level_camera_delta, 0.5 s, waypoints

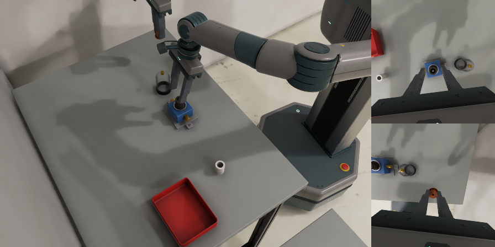R -98 883 1011, 0 100 0, -47 0 88, 24. L -28 915 752, -18 98 -10, -47 1 88, 55. Camera 1041, 0 82 57, 100 0 0

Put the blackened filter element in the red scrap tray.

R500499499500500500490 L502545498
